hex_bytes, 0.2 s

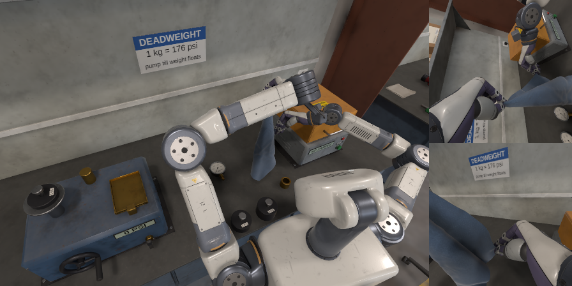R 278 669 729, -65 70 -29, -47 -8 88, 0, tips 15 44 125, 22 53 127, 3 46 125, -13 47 122, -28 49 109. L 187 462 633, -49 80 34, -52 5 -85, 0, tips 15 -49 122, 23 -53 126, 5 -45 124, -13 -47 121, -27 -49 109. Base. Camera 1854, 1 72 70, 100 -1 0

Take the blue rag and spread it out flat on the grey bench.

76C79567F7716747EAFFF80080080080080080080080080080080080080080080084884688D8BC7D28AFFFF800800800800800800800800800800800800800800800800800800
